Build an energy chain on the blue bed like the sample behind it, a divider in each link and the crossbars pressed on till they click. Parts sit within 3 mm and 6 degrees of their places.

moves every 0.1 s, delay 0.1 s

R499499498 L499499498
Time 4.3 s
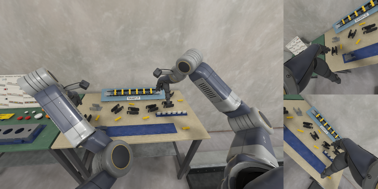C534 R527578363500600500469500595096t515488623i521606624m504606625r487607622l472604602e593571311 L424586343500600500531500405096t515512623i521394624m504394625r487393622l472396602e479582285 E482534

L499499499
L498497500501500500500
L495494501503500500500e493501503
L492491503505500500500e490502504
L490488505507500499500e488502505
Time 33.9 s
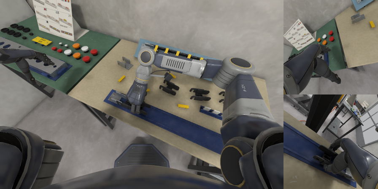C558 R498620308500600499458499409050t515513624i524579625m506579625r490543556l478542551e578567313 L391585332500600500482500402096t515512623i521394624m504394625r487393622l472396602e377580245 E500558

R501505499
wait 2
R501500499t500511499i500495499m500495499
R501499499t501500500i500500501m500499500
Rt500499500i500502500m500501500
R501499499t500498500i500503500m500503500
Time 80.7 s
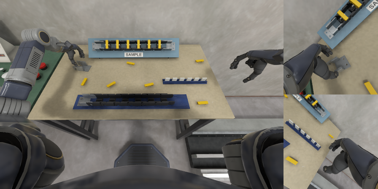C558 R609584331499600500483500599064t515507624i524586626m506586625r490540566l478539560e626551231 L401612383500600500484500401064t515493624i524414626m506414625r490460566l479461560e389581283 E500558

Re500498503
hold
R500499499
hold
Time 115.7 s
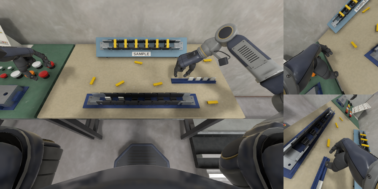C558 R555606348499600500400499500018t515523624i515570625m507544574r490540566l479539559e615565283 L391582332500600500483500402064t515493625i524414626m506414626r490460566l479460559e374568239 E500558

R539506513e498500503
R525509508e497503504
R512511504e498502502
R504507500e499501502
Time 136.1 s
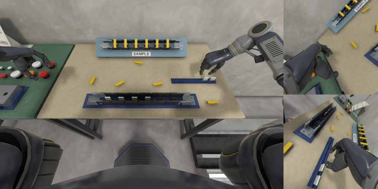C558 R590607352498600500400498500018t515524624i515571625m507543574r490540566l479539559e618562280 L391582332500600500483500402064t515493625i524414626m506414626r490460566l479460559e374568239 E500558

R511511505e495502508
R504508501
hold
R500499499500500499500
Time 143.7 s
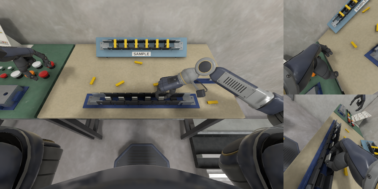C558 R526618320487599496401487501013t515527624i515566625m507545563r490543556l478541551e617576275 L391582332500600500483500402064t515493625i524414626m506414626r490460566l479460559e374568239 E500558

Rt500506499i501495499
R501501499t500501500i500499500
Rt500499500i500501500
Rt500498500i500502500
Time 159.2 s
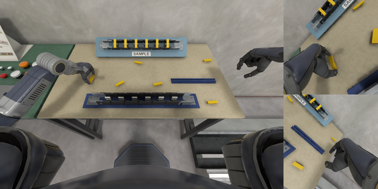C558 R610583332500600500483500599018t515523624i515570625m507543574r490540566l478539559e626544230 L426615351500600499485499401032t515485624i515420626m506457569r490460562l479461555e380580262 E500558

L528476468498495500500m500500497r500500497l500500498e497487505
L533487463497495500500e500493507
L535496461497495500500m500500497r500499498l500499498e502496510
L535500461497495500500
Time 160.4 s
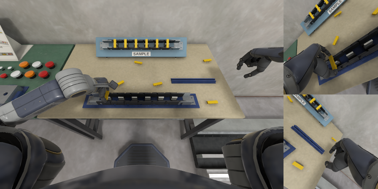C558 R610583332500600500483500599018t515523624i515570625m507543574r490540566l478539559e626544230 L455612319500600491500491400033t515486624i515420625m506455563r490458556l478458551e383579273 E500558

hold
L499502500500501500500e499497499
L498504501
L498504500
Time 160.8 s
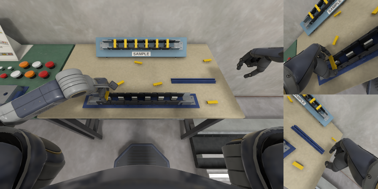C558 R610583332500600500483500599018t515523624i515570625m507543574r490540566l478539559e626544230 L455613319500600491499491400033t515486624i515420625m506455563r490458556l478458551e383579273 E500558

L499503499
L500502500
L500501501501500500500
L499501500503500500500
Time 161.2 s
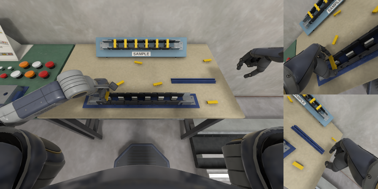C558 R610583332500600500483500599018t515523624i515570625m507543574r490540566l478539559e626544230 L455614320500600491499491400033t515486624i515420625m506455563r490458556l478458551e383580272 E500558

L499501498505500500500
L499501498506500500500
L499502498505500500500
L500501498503500500500
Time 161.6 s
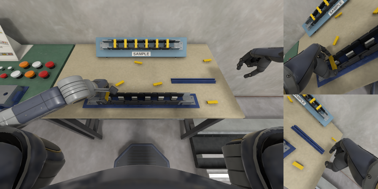C558 R610583332500600500483500599018t515523624i515570625m507543574r490540566l478539559e626544230 L455615320499600498499498400033t515486624i515421625m506455563r490458556l478458551e382581269 E500558

hold
hold
L500502499t501478496i502521496r500499500
L499504499t502469493i503530493
L499506499t502467492i503531492
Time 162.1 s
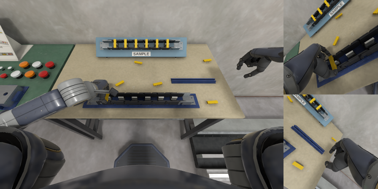C558 R610583332500600500483500599018t515523624i515570625m507543574r490540566l478539559e626544230 L455615320499600500499500400033t515486624i515421625m506455563r490458556l478458551e382582268 E500558

L499508499
L499509499
L499510499
hold
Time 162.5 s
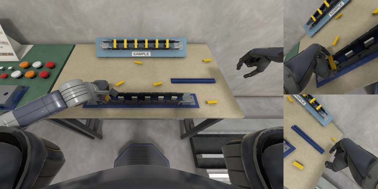C558 R610583332500600500483500599018t515523624i515570625m507543574r490540566l478539559e625544231 L455616320500600501499501400032t514485624i514421625m506455563r490457556l478458551e382582268 E500558

hold
hold
L498504499t502483498i503516498
L498500499t500499500i500500501
L498500499t500502500i500499500
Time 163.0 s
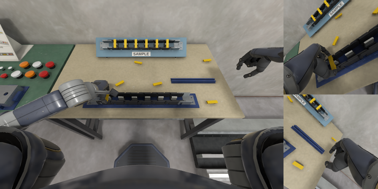C558 R610583332500600500483500599018t515523624i515570625m507543574r490540566l478539559e626544231 L455615320499600500499500400033t514485624i515420625m506455563r490457556l478458551e382582268 E500558

L499500499t499502500i499498500
Lt500503500i500497500
Lt500507500i500494500m500501503r500501502l500501501
Lt501505500i501496500m500501506r500502504l501503503
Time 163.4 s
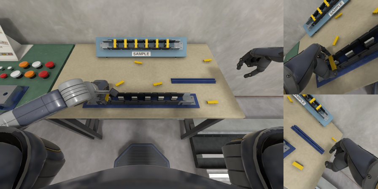C558 R610583332500600500483500599018t515523624i515570625m507543574r490540566l478539559e626544230 L455615320499600500499500400038t514489624i514417626m506455563r490457556l478458551e382582268 E500558

Lm500500506r500501503l500501504
L499499499t501500500m500500506r500501506l500501503
L500491500500502500500m500501505l500501505
L501484503500505500500m500501504r500501505e498488506
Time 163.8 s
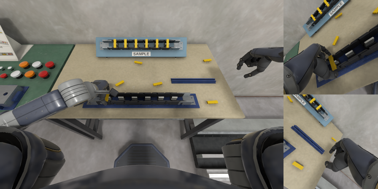C558 R610583332500600500483500599018t515523624i515570625m507543574r490540566l478539559e626544230 L455615319499600500499500400043t515493624i515414626m506456571r490459562l478460555e382581268 E500558

L507482516500517500500r500500502l501500504
L513483531500529500500r500500502
L516488540500537500500r500500501
L517495542500541499500
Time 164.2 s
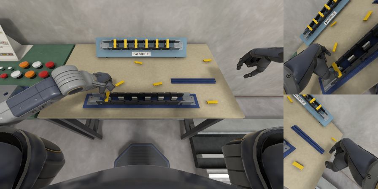C558 R610583332500600500483500599018t515523624i515570625m507543574r490540566l478539559e626544230 L459608329499600499468499405043t515493624i515414626m506457574r490460566l479461559e382575274 E500558

L516501540501538499500
L515504536501532499500
L510508524501521499500
L505511512501511499500
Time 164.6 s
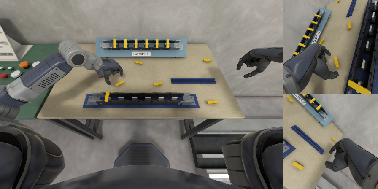C558 R610583332500600500483500599018t515523624i515570625m507543574r490540566l478539559e626544230 L466608346499600500425499434043t515493624i515414626m506457574r490460566l479461560e387575283 E500558

L501508504
hold
L499500499500500500500
hold
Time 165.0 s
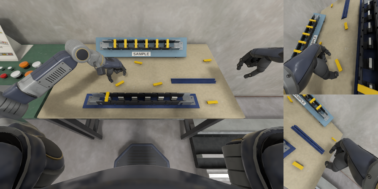C558 R610583331500600500483500599018t515523624i515570625m507543574r490540566l478539559e626544230 L467611348500600500421500439043t515493624i515414626m506457574r490460566l479461560e388576284 E500558

L500501500e499497501
L499508500
L499516499
L499522499
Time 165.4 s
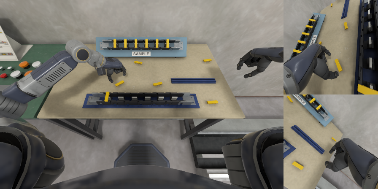C558 R610583332500600500483500599018t515523624i515570625m507543574r490540566l478539559e626544230 L467612348499600500421500439043t515493624i515414626m506457574r490460566l479461560e388576284 E500558

L499524500500501500500
L499519500
L500513499
L500506499
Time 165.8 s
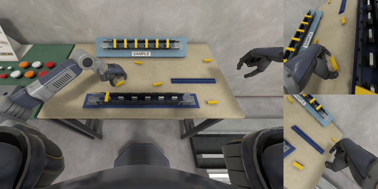C558 R610583332500600500483500599018t515523624i515570625m507543574r490540566l478539559e626544230 L467622348500600500420499440043t515493624i515414626m506457574r490460566l479461560e389582282 E500558

hold
hold
L499501499t500496500i500504500
L499502499t500495500
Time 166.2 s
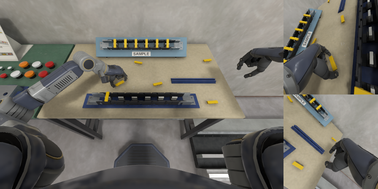C558 R610583332500600500483500599018t515523624i515570625m507543574r490540566l478539559e626544230 L467624348499600500420499440043t515493624i515414626m506457574r490460566l479461560e389582281 E500558

Li500504500
Lt500496500i500505500
Lt500497500
Lt500497500i500505500
Lt500498500i500503500
L499498499500499500500t501492499i501509499m500500498r500500498l500500498
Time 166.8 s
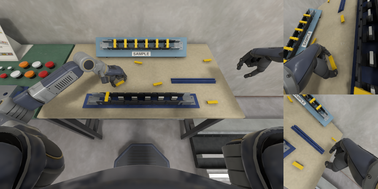C558 R610583332500600500483500599018t515523624i515570625m507543574r490540566l478539559e626544230 L467624348500600500420500440035t515487624i515418626m506457574r490460566l479461560e389583281 E500558

L499491498500497500500t501485498i502516498m500500497r500500497e497493501
L500481496501492499500t501483498i502517498m500500497r500500497l501500497e495489500
L502468488502481499500t501482497i502518497m500500497r500500497
L504462477502471499500m500500497r500500497l501500498
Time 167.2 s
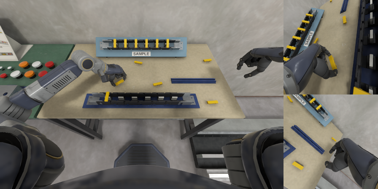C558 R610583332500600500483500599018t515523624i515570625m507543574r490540566l478539559e626544230 L467620347500600500424500435032t515486624i515420625m506456571r490460563l479461557e388580281 E500558

L507472465502465498500m500500497r500500497l500500498e501501500
L509485457503463498500m500500497r500500497l500500498e509510507
L509495455503465499500
L509501456502469500500m500500497r500499497l500499498
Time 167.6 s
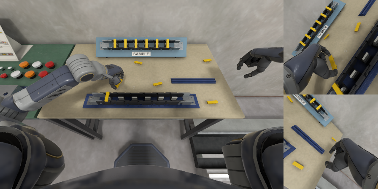C558 R610583332500600500483500599018t515523624i515570625m507543574r490540566l478539559e626544230 L470608334501600505464505407032t515486624i515421625m506456567r490460560l479461555e388580281 E500558

L507507466502477500500
L504512479501487500500
L501510490500494500500m500499498r499499499l500499498
L500505496
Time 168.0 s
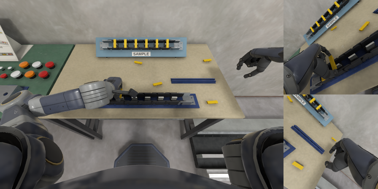C558 R610583332500600500483500599018t515523624i515570625m507543574r490540566l478539559e625544230 L473611320500600509499509400032t515486624i515421625m506456564r490459557l479460553e397585290 E500558

hold
Lr500499499
hold
L498501499
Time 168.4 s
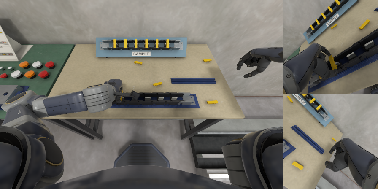C558 R610583332500600500483500599018t515523624i515570625m507543574r490540566l478539559e626544230 L473612319500600508500508400033t515486624i515421625m506455563r490458556l478459551e397585290 E500558

L497503500
L498504500e496499497
L499504499e497498499
L499503499
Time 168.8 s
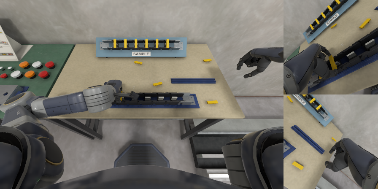C558 R610583332500600500483500599018t515523624i515570625m507543574r490540566l478539559e626544230 L472614320500600508500508400033t515486624i515421625m506455563r490458556l478459551e396585289 E500558

L499501498
L499501498498500500500
L499501499495500500500
L500501500494500499500
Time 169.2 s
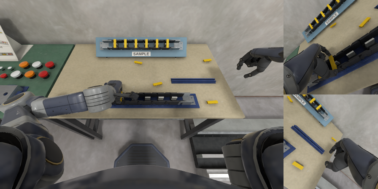C558 R610583332500600500483500599018t515523624i515570625m507543574r490540566l478539559e626544230 L472614319500600506500506400033t515486624i515421625m506455563r490458556l478459551e396585289 E500558

L500501501495500499500
L499501501497500500500
hold
hold
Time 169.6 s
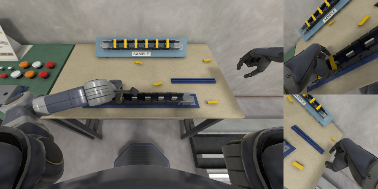C558 R610583332500600500483500599018t515523624i515570625m507543574r490540566l478539559e626544230 L472615320500600500500500400033t515486624i516421625m506455563r490458556l478459551e396586289 E500558

L499502499t502478497i501521497r500499500
L499504499t503469493i502530493
L499506499t503467492i503531492
L498509499t503466492i504532492
L498509499
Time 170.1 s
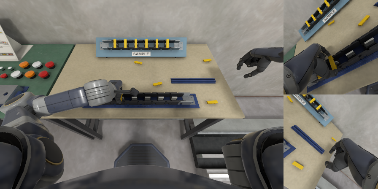C558 R610583332500600500483500599018t515523624i515570625m507543574r490540566l478539559e625544231 L472615320500600500499500400032t515486624i513421625m506455563r490457556l478459551e396586289 E500558

L498510500
hold
hold
hold
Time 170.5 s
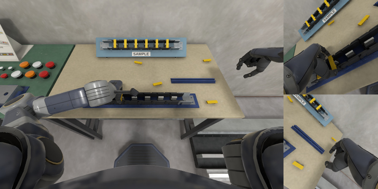C558 R610583332500600500483500599018t515523624i515570625m507543574r490540566l478539559e625544231 L472616320501600500499500400032t515486624i513421625m506455563r490457556l478459551e396586289 E500558

L498504499t501483498i503517498
L498500499t500499500i500501500
L498500499t500502500i500499500
Lt500502500i500497500
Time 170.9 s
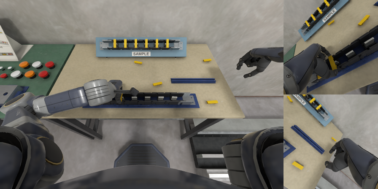C558 R610583332500600500483500599018t515523624i515570625m507543574r490540566l478539559e625544230 L472615320500600500499500400034t516487624i514420625m506455563r490457556l478459551e396586289 E500558

Lt500503500i500497500
Lt500506500i500494500m500501503r500501502l500501501
Lt500505500i501495500m500501506r500500504l501503503
Lt500502500i501497500m500500506r500501504l500502505
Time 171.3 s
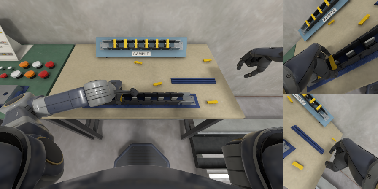C558 R610583332500600500483500599018t515523624i515570625m507543574r490540566l478539559e626544230 L472615319500600500500500400043t516493624i514414625m506456566r490458558l478460552e396586288 E500558

R498500500t500495500i500505500 L500498500m500500506
R491501503500498500500t500487500i500513500 L499491500m500500505r500503504l500500502
R482502508500497499500t500485500i500515500 L496483500m500500504r500502504l501500502
R468505515501494498500 L484475501500501500500r500501504e488486495
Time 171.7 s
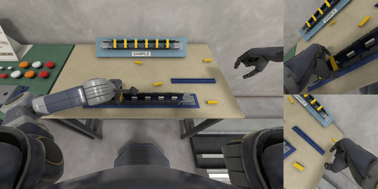C558 R606584334500600500481500598035t515512624i515582625m507543575r490540566l478539559e626544233 L472612320500600500500500400043t516493624i514413625m506456573r490460563l478461556e396585290 E500558

R456507521501491498500 L469470503500502500500l501500502
R449508525501489497500e501495540 L456473505500502500500m500500501r500500502l500500502
R446508526501488497500e498494545 L448478507500503500500
R446508526502486497500e495497548 L445482507500504500500l500500501
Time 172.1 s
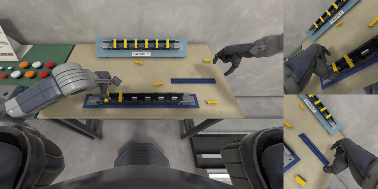C558 R589587343504600501467500595042t515507624i515586625m507543575r490540566l478539559e627543244 L457601322500600500497500400043t516493624i514413625m506456574r490460566l479461559e388580281 E500558

R448508526502485497500e492500549 L445484507500504500500
R448508526502485497500e488502551 L445484507500504500500
R448509526503484497500e485503549 L445484508500504500500
R447509526503484497500 L445485508501503500500
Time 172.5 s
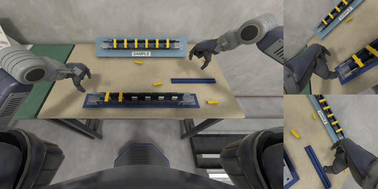C558 R566591355508600505447500585042t515507624i515586625m507543575r490540566l478539559e623542266 L433594325500600499491499400043t516493624i514413625m506456574r490460566l479461559e378581257 E500558

R448508526503484497500 L445485507501503501500
R448509525503483497500l501500500e473508546 L445485507500504501500
R448509525504483498500e470509543 L446485507500504500500
R448508526504484498500e466510541 L450486506
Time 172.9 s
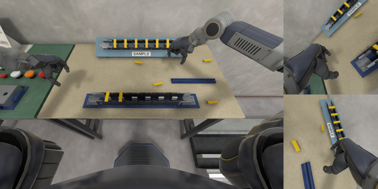C558 R543595367511599511427500568042t515507624i515586625m507543575r490540566l479539559e613544287 L409587329500600500485500401043t516493624i514413625m506456574r490460566l479461559e377580246 E500558

R449509526504485498500e462511539 L457487505500502501500
R449509526504485498500e459513536 L468490503
R449508525503485499500e455513533 L480493502
R449509525503486499500 L491497500
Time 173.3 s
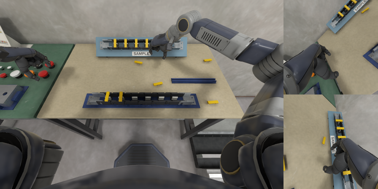C558 R520599379510598518413500549042t515507624i515586625m507543575r490540566l479539559e597549304 L392582331500600500483500401043t516493624i514413625m506456574r490460566l479461559e376576244 E500558

R451511525504488499500
R456514523504489500500
R464518519503491500500e456514513 L501499499
R478518511502495500500
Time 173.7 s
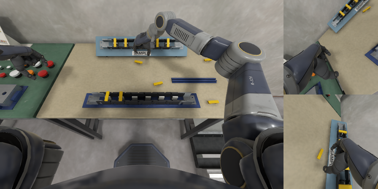C558 R499604390508597523405500532042t515507624i515586625m507543575r490540566l479539559e575555315 L391581331500600500483500401043t516493624i514413625m506456574r490460566l479461559e376575244 E500558

R492516504502497500500
R500510501
hold
hold
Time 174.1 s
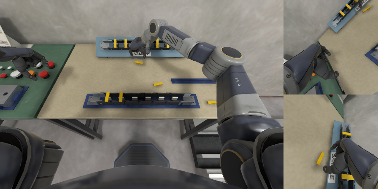C558 R494611393507597525404500528042t515507624i515586625m507543575r490540566l479539559e567560317 L391582331500600500483500401043t516493624i514413625m506456574r490460566l479461559e376576244 E500558

hold
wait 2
R502499499 L502499499
R503498498 L503499499
hold
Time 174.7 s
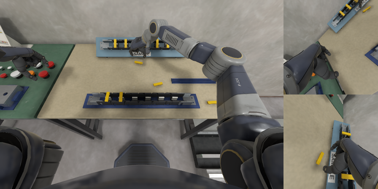C558 R495611393507596525404500528042t515507624i515586625m507543575r490540566l479539559e568560317 L391582331500600500483500401043t516493624i514413625m506456574r490460566l479461559e376576244 E500558

R501499499
hold
hold
R500508498
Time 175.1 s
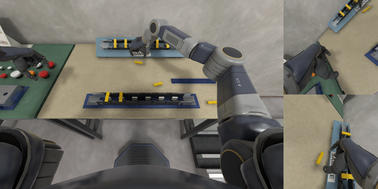C558 R495611393507596525404500528042t515507624i515586625m507543575r490540566l479539559e567560317 L391582331500600500483500401043t516493624i514413625m506456574r490460566l479461559e376576244 E500558

R500518498
R501524499
R501524499
R501519499
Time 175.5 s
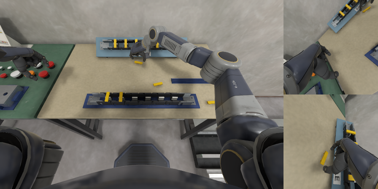C558 R494619393507597525404500528042t515507624i515586625m507543575r490540566l479539559e567564316 L391582331500600500483500401043t516493624i514413625m506456574r490460566l479461559e376576244 E500558

R501512499
R501506499e498500500
Re498498501
hold
